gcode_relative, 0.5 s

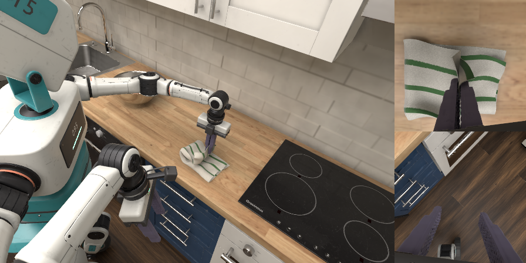R 386 -239 199, 27 0 -96, -17 -99 -5, 64. L 606 157 72, 0 0 -100, 81 -59 0, 4. Camera 388 -558 795, 16 75 -64, 99 -12 11

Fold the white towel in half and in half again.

T2 G91 G1 X9.6 Y-14.6 Z-31.4 A0.0 B0.0 C-7.3 S5.3
